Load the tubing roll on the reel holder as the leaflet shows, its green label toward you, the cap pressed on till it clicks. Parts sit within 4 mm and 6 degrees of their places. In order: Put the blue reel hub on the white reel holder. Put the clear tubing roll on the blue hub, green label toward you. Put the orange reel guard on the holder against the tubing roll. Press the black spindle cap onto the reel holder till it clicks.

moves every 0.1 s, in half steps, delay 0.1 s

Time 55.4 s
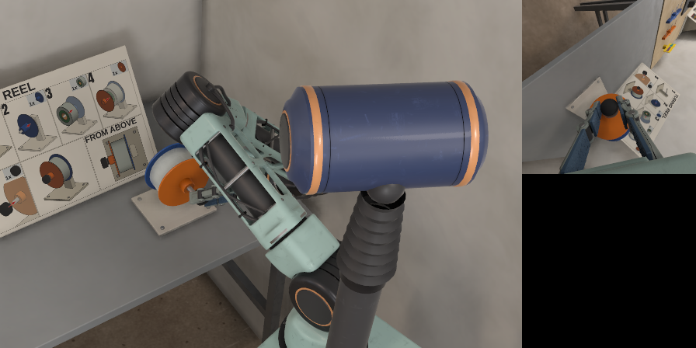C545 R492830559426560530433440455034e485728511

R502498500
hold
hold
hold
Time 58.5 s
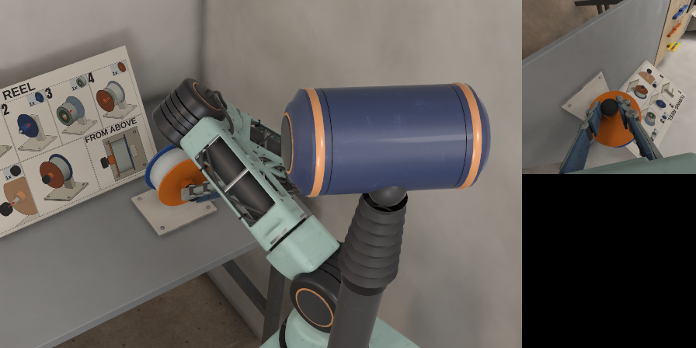C545 R487836567426560529434441454034e485733513

R500500500
R502500498
R503500496
hold
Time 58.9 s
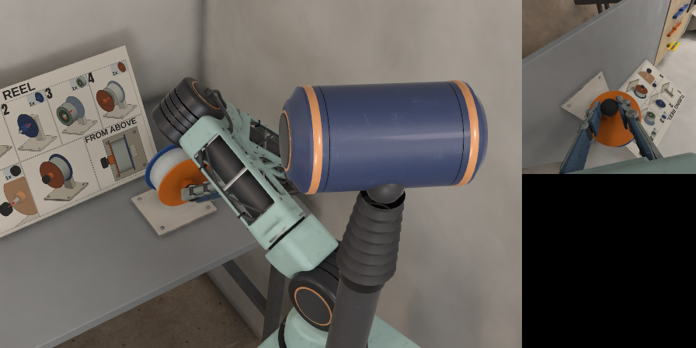C545 R487836567426560529434441454034e485733513

R502500498
hold
hold
R502500498500500500526
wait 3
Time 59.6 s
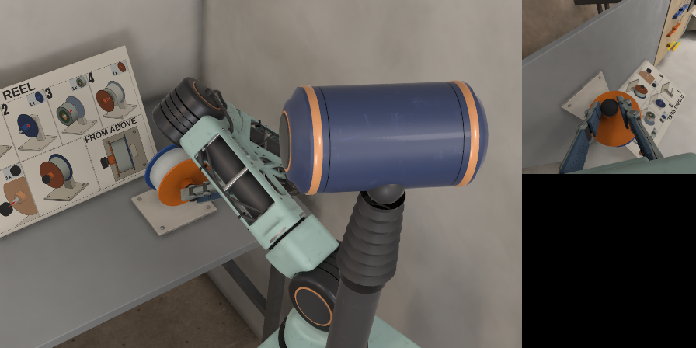C545 R487836567425560529434441454042e485733513

hold
hold
R502498498
R507494495e496502497
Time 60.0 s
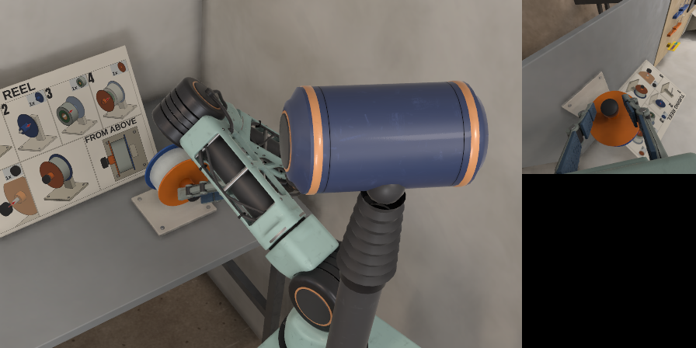C545 R487836567426560530434441454061e485733513

R522486485
R541476472
R554468464
R559466460
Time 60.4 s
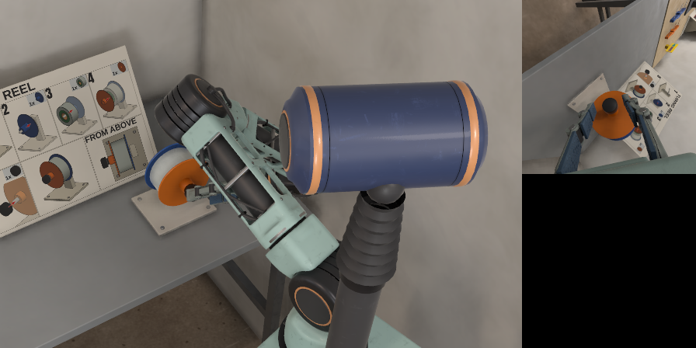C545 R494832562426560530434441454061e486732513

R547472469e519488511
R529484480e509498507
R513494492
R504498499
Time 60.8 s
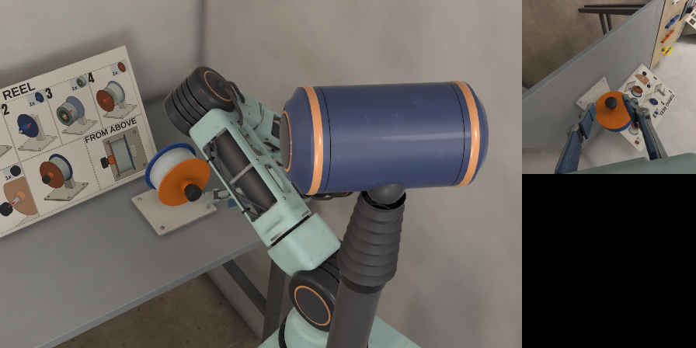C545 R502827556426560530434441454061e489729515

hold
hold
hold
hold
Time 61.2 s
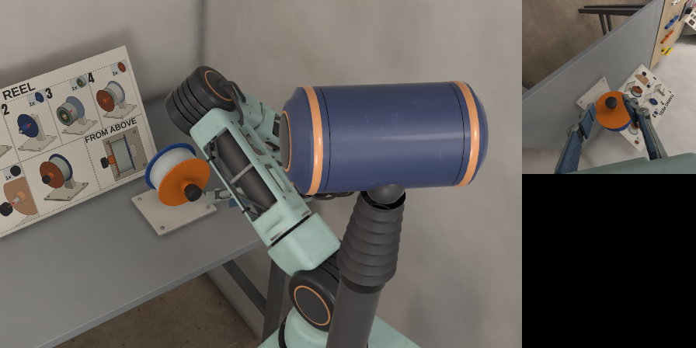C545 R503827556426560530434441454061e490729516

hold
hold
hold
hold
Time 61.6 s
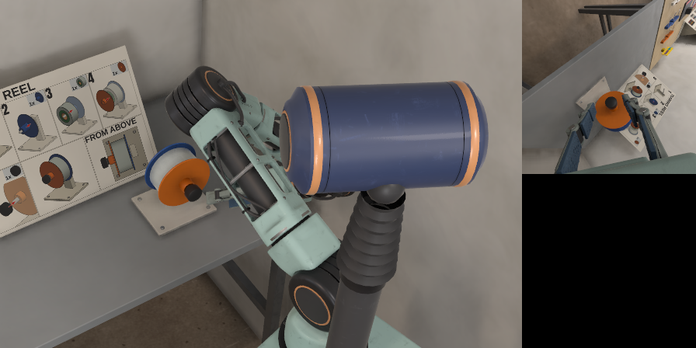C545 R503827556426560530434441454061e490729516

done
